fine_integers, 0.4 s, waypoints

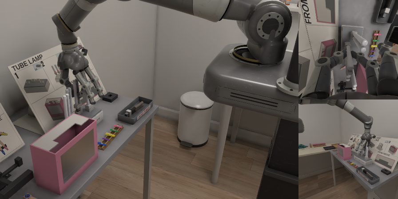R 701 0 150, -7 -1 -100, -100 -2 7, 4, tips 0 -14 176, 30 94 177, 0 13 177, -30 94 176. Camera -40 930 765, 36 -80 -48, -90 -43 4
70134,-31,14975,22040,-21622,-661,419,0,-1400,17558,3034,9432,17678,0,1349,17747,-3034,9362,17645

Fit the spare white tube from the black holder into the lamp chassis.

70152,-27,14760,22050,-21636,-529,0,0,-636,17252,3034,9338,17672,0,0,17139,-3034,9418,17640
